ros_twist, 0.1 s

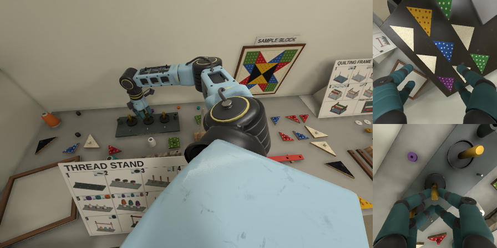R 498 -408 68, 0 0 -100, -96 27 0, 7, tips 18 -12 130, 19 11 130, -19 5 130, -19 -5 130. L 435 315 313, 0 0 -100, 13 99 0, 80, tips 18 48 131, 19 -48 131, -19 -49 131, -19 48 131. Base. Head -64 52. Camera 88 -68 631, 27 -55 -79, -90 -44 0

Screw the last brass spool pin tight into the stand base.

right_twist: {linear: {x: 0.015, y: -0.011, z: 0.000}, angular: {x: 0.00, y: 0.00, z: -0.73}}
right_gripper: {position: 0.000}
right_thumb: {thumb_x: 0.000, thumb_y: 0.000, thumb_z: 0.000}
right_index: {index_x: 0.000, index_y: 0.000, index_z: 0.000}
right_middle: {middle_x: 0.000, middle_y: 0.000, middle_z: 0.000}
right_ring: {ring_x: 0.000, ring_y: 0.000, ring_z: 0.000}
left_twist: {linear: {x: 0.001, y: -0.003, z: 0.000}, angular: {x: 0.00, y: 0.00, z: 0.00}}
left_gripper: {position: 0.081}
left_thumb: {thumb_x: 0.000, thumb_y: 0.000, thumb_z: 0.000}
left_index: {index_x: 0.000, index_y: 0.000, index_z: 0.000}
left_middle: {middle_x: 0.000, middle_y: 0.000, middle_z: 0.000}
left_ring: {ring_x: 0.000, ring_y: 0.000, ring_z: 0.000}
cmd_vel: {linear: {x: 0.000, y: 0.000}, angular: {z: 0.00}}
head: {pan: 0.00, tilt: 0.00}
